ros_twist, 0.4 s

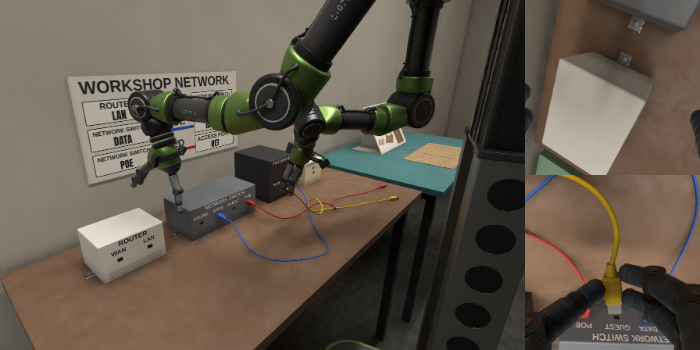R 359 -21 155, 26 6 -96, -4 100 6, 11, tips 0 -14 144, 12 14 146, -12 14 146. L 640 222 175, 34 0 -94, -94 0 -34, 126, tips 0 75 145, 12 -74 147, -12 -74 147. Base. Camera 52 784 514, 41 -84 -35, -90 -44 0

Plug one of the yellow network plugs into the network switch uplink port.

right_twist: {linear: {x: 0.028, y: 0.070, z: -0.055}, angular: {x: -0.04, y: 0.15, z: -0.06}}
right_gripper: {position: 0.000}
right_thumb: {thumb_x: 0.000, thumb_y: 0.000, thumb_z: 0.000}
right_index: {index_x: 0.000, index_y: 0.000, index_z: 0.000}
right_middle: {middle_x: 0.000, middle_y: 0.000, middle_z: 0.000}
left_twist: {linear: {x: 0.000, y: 0.001, z: 0.000}, angular: {x: 0.00, y: 0.00, z: 0.00}}
left_gripper: {position: 0.126}
left_thumb: {thumb_x: 0.000, thumb_y: 0.000, thumb_z: 0.000}
left_index: {index_x: 0.000, index_y: 0.000, index_z: 0.000}
left_middle: {middle_x: 0.000, middle_y: 0.000, middle_z: 0.000}
cmd_vel: {linear: {x: 0.000, y: 0.000}, angular: {z: 0.000}}
